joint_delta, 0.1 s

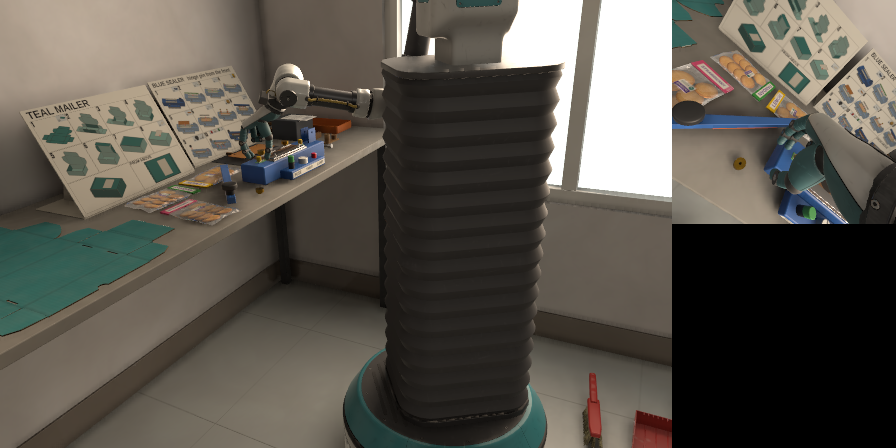R joints 4 -1 99 -19 -70 31, 457 -274 879, 0 1 -100, 87 -50 -1, 38, tips 14 20 124, 24 73 125, 6 73 125, -10 41 66, -21 39 59. Torso joints 459. Base. Camera 397 1229 1277, -9 -92 -38, -99 12 -5

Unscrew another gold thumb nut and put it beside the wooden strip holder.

R539491446379425717501t500501500i500500500m500500500r500500500l500500500 B500500500
